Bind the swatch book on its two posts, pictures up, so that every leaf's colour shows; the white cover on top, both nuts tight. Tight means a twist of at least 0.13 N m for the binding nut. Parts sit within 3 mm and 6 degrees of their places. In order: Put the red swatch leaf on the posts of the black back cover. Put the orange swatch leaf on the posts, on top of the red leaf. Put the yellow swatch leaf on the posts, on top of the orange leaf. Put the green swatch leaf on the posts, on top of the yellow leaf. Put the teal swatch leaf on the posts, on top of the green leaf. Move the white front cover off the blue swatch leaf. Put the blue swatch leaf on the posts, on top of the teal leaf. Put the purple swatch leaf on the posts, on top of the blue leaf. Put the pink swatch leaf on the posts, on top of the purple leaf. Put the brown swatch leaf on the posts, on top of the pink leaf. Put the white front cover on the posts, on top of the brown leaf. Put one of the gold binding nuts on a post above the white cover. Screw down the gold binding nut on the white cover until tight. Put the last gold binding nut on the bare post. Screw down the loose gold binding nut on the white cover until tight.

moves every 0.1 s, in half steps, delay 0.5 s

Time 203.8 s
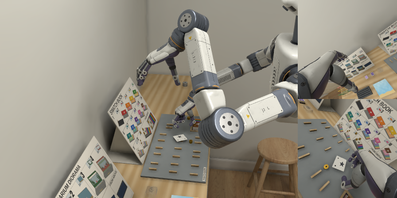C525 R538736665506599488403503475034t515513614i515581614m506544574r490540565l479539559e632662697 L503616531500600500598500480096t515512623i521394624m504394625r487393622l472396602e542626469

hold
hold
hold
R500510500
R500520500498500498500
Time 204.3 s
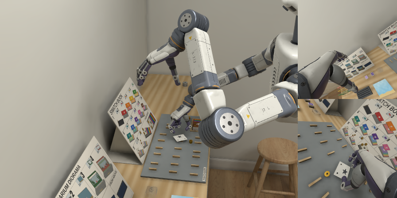C525 R534740661506599487405501468035t515512612i515582613m506544575r490540566l478539560e629666695 L503616531500600500598500480096t515512623i521394624m504394625r487393622l472396602e542626469

R500530500
R498532502
R500530502
R502526502
R502516502
R502510500
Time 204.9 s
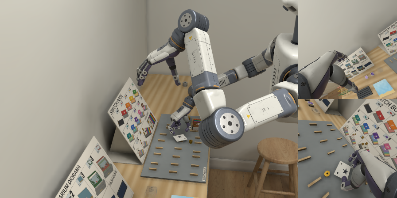C525 R534742661506599487405502468036t515512612i515582613m506544575r490540566l478539560e628667694 L503616531500600500598500480096t515512623i521394624m504394625r487393622l472396602e542626469

hold
hold
R500502500t501504495i501496494
Rt500503500i500497500m500500499r500500499l501500499
Rt500504501i500496501m500500497r500500497l501501498
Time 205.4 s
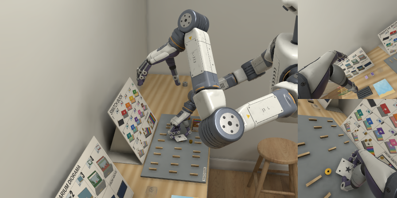C525 R534748661506599486405502468036t515512612i515582613m506544575r490540566l478539560e627670692 L503616531500600500598500480096t515512623i521394624m504394625r487393622l472396602e542626469

Rl501500497
Rt500504499i500496499m500500497r500500497
Rt500504498m500500497r500500497l500500497
Rm500500497
Rm500500497r500501498
Rt500505499m500500497r500501498l500501498
hold
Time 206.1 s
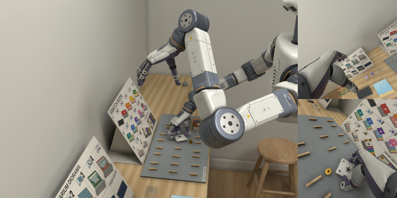C525 R534748661506599486405502468032t515514612i515579612m506544572r490540564l479539558e627670692 L504616531500600500598500480096t515512623i521394624m504394625r487393622l472396602e542626469

R500498500
R500490500t500506499i501495499m500501498r500501498l500501499
R500480500
R500470500t500506499i501494498m500501498r500501498l500501498
R500466500i500498499m500500498r500501498e501478516
R500468502t501496498i500504498m500499509r500498508l501498507e501480514
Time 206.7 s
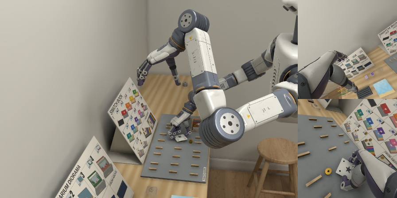C525 R534748661506599486405502468032t515514610i515579611m506544567r490541560l478540554e627670692 L503616531500600500598500480096t515512623i521394624m504394625r487393622l472396602e542626469

R500476502m500500508r500498506l500498505
R500486500m500500506l500499504
R500494500m500500503r500500502l500500502
R498496500r500500502
hold
